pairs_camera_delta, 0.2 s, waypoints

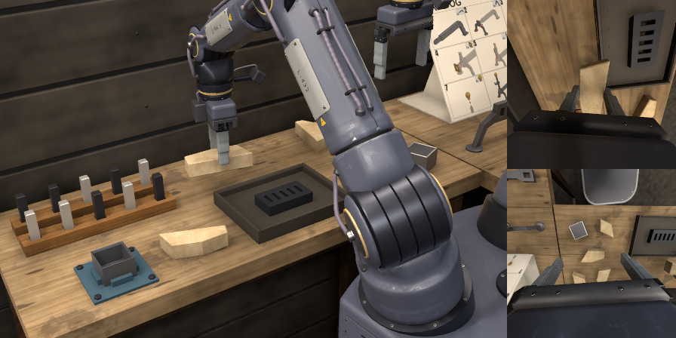R 292 -205 1241, 3 88 47, -80 31 -52, 110. L -67 -32 1235, 3 88 47, 32 43 -84, 46. Base. Camera 644, -3 -88 -47

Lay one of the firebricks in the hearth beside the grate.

R: position x=+0 y=+0 z=+0 rotation rx=+0.1 ry=+0.0 rz=+0.0 | L: position x=+6 y=+3 z=-11 rotation rx=+0.2 ry=+7.9 rz=+4.2 grip=-12
